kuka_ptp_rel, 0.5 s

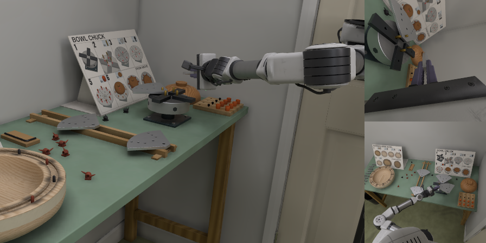R joints -87 95 103 128 35 1 -31, 740 10 192, 72 -65 -24, 19 -16 97, 8. Torso joints 667. Base. Camera 202 1230 468, 40 -86 -32, -89 -44 8

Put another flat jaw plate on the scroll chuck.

PTP_REL {A1 6.88, A2 4.08, A3 8.99, A4 3.27, A5 -9.71, A6 -38.46, A7 3.29}
GRIP(0.0)
